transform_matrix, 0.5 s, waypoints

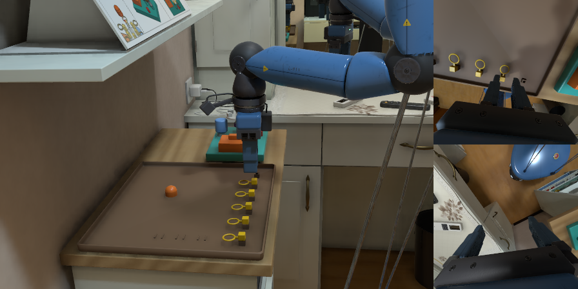R 333 -390 157, 0 0 -100, 0 100 0, 94. L 354 189 59, 0 -1 -100, 38 -93 1, 27. Base. Camera -92 1110 481, 47 -81 -34, -87 -48 -5
right matrix: -1.000 0.000 0.000 0.333 0.000 1.000 0.000 -0.390 0.000 0.000 -1.000 0.157; gripper: 0.094
left matrix: 0.926 0.377 0.003 0.354 0.377 -0.926 -0.010 0.189 -0.001 0.011 -1.000 0.059; gripper: 0.027
base: 0.000 0.000 0.000

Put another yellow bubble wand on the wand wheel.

right matrix: -1.000 0.000 0.000 0.334 0.000 1.000 0.000 -0.391 0.000 0.000 -1.000 0.157
left matrix: 0.942 0.336 0.001 0.350 0.336 -0.942 -0.002 0.196 0.000 0.002 -1.000 0.052
